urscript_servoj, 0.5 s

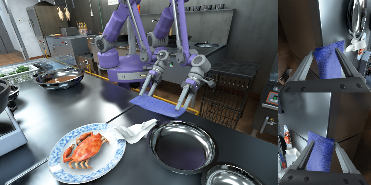R joints -53 41 160 -49 94 8, 341 49 799, 50 -51 -70, -50 50 -71, 63. L joints 19 38 158 45 68 -165, 489 198 798, 50 -50 -71, 50 -50 70, 67. Torso joints 315. Camera 1032 -1 1181, -89 3 -46, 5 100 -5
servoj([-0.9256, 0.7161, 2.7927, -0.8589, 1.6358, 0.1410]) # right
rq_move(53) # right
servoj([0.3312, 0.6673, 2.7539, 0.7862, 1.1919, -2.8760]) # left
rq_move(41) # left
set_torso([0.315])

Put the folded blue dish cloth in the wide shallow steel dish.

servoj([-0.9430, 0.6008, 2.7121, -0.8565, 1.6493, 0.1522]) # right
rq_move(109) # right
servoj([0.3506, 0.5666, 2.6545, 0.7980, 1.2012, -2.8964]) # left
rq_move(108) # left
